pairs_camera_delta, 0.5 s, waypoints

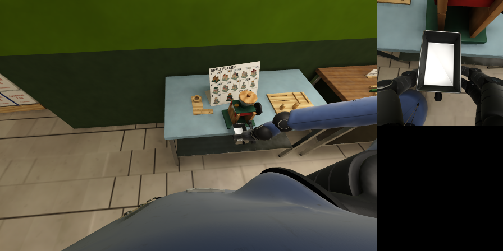R 360 77 931, -2 16 99, 100 -7 3, 84, tips 0 -55 177, 15 51 178, -15 51 178. Base. Camera 897, -1 -54 -84

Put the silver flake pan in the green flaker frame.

position x=+57 y=-18 z=+20 rotation rx=+0.7 ry=-1.7 rz=-2.0 grip=-15 thumb thumb_x=+0 thumb_y=+29 thumb_z=-5 index index_x=+0 index_y=-25 index_z=-4 middle middle_x=+0 middle_y=-24 middle_z=-3
